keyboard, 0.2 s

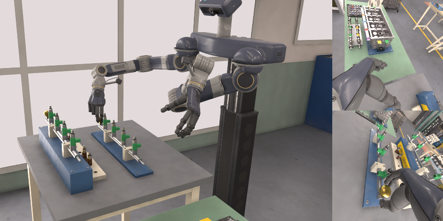R -302 552 1553, 1 100 0, 8 0 -100, 44, tips 15 18 125, 24 76 126, 6 76 126, -10 40 66, -21 39 60. L 33 374 1057, -73 68 -9, -44 -36 82, 96, tips 15 12 123, 21 -106 124, 4 -106 125, -13 -107 122, -28 -104 102. Base. Camera 647, 1 31 95, 100 -4 0

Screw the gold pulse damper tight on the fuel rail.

R> x7 thumb 1 5 0 index 0 -5 0 middle 1 -5 0
